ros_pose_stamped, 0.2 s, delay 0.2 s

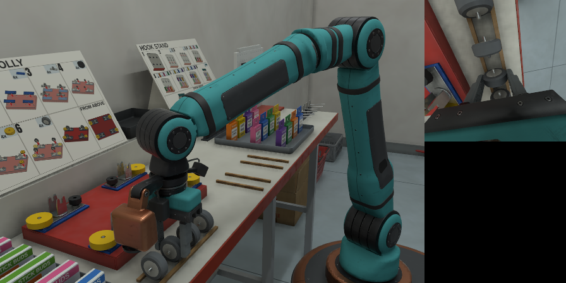R 396 637 32, 0 0 -100, -100 4 0, 48. Base. Camera 38 1196 447, 41 -86 -30, -90 -43 -2
pose: {position: {x: 0.3956, y: 0.6369, z: 0.0315}, orientation: {x: -0.694, y: 0.720, z: 0.000, w: 0.000}}
gripper: {position: 0.0484}
base: {forward: 0.0000, left: 0.0000, turn_left: 0.000}

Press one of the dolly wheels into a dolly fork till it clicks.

pose: {position: {x: 0.3984, y: 0.6311, z: 0.0814}, orientation: {x: -0.638, y: 0.770, z: 0.000, w: 0.003}}
gripper: {position: 0.0363}
